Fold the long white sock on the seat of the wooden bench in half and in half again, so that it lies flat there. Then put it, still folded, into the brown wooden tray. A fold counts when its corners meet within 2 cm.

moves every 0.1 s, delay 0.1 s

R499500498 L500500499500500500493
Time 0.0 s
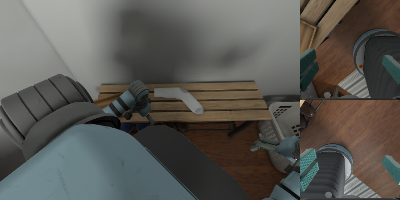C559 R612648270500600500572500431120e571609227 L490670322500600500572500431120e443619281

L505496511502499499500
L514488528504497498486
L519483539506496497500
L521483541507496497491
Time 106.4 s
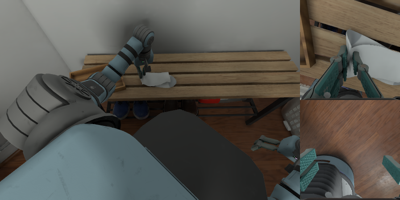C559 R612648271500600500572500431120e572609228 L490644370490599512595506531009e457604318

L506493497511500513500
L507493497510500514500
L509494497509500514500
L512494497507501515500
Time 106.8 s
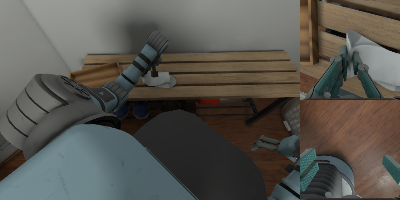C559 R612648271500600500572500431120e572609228 L493641370470591527592520533009e471610311

L516494497503501518500
L519494497499502519500
L520494497497503517500
L521495497496505513500
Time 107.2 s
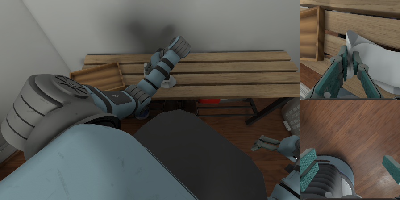C559 R612648271500600500572500431120e572609228 L500639369451582528586541531009e486608308

L523497498494506509500
L523500498493506505500
L524502497492507502500
L518502497493506501500
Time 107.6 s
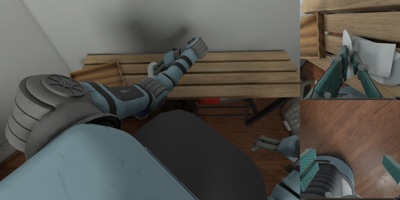C559 R612648271500600500572500431120e572609228 L511638369442578524582555519009e502598310

L508500498
hold
hold
hold
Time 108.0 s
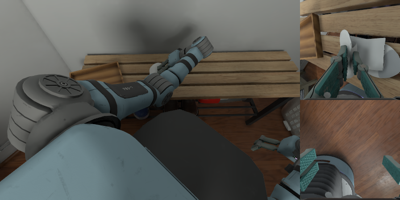C559 R612648271500600500572500431120e572609228 L514638369443579523582555515009e504596310

L499500498499501500500
L497500498500500499500
L486499499504498495500
L475498499507496490500
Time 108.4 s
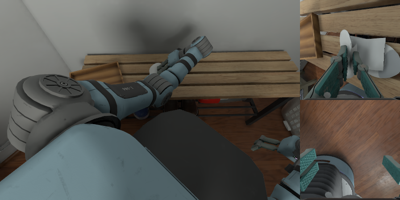C559 R612648271500600500572500431120e572609228 L511638369446580524584552517009e501599309

L470499500508495488500
L471501500507495488500
L474504500506495486500
L479506500505496485500
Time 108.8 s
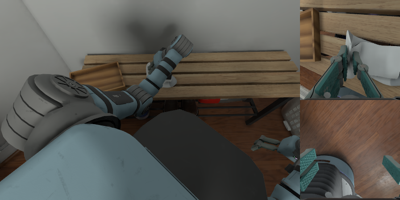C559 R612648271500600500572500431120e572609228 L501638369459586530591534526009e488608308

L484506500501497487500
L489505500496499489500
L490504501494499490500
L490504501494499489500
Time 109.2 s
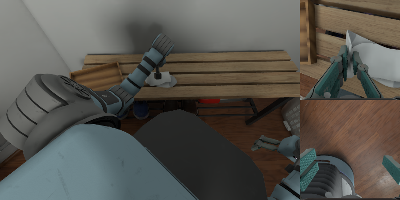C559 R612648271500600500573500431120e572609228 L495641369476593528594516529009e469610311

L488508501493498487500
L486512501491498485500
L487516501490498484500
L488516501491498486514
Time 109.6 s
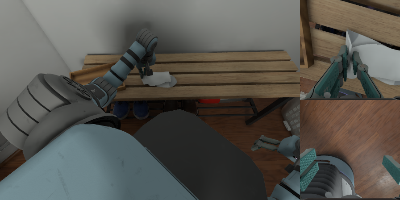C559 R612648271500600500573500431120e572609228 L490645370492598517595503530009e458607315

L488510499493498491500
L489503497496499496535
L489500496497500499500
L489498496497500500500
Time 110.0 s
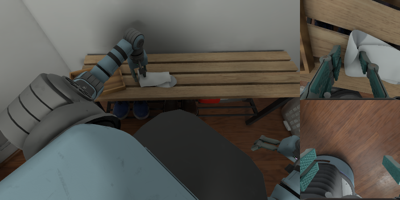C559 R612648271500600500572500431120e572609228 L485648370502600507595496532046e446602318

L493489497497500500500
L498479499498500500500
L504478500498501500500
L510482500499502500500
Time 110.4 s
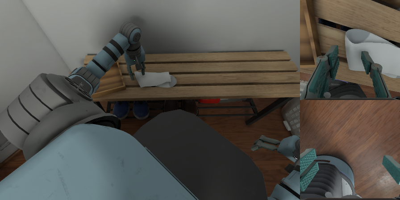C559 R612648271500600500572500431120e572609228 L484642369502600504595497532046e444599320

L520489501500503500500
L529495502500505500500
L535498502500507500500
L537498501500507500500
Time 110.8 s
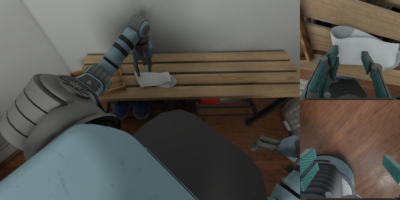C560 R612648271500600500572500431120e572609228 L494638370502600502597497526046e454599322

L535498501501506500500
L536499502501507500500
L536499502501507500500
L534498501502506500500
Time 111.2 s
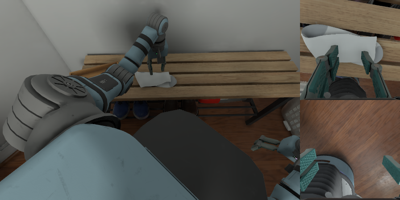C559 R612648271500600500572500431120e572609228 L510638372502600501599498515046e472599323

L520499499502504500500
hold
L500500499
hold
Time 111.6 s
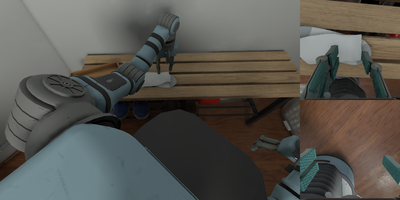C559 R612648271500600500573500431120e572609228 L517637372502600502599498510046e482597322

L501502498500500500500
L505510493499500503500
L508519489498501506500
L508522489498501506500
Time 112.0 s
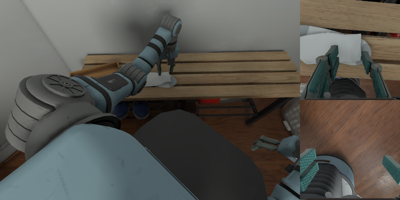C559 R612648271500600500572500431120e572609228 L519641371499600501599501510046e484597322

L506520492499501504500
L502518495
L500515497501500500491
L499509498
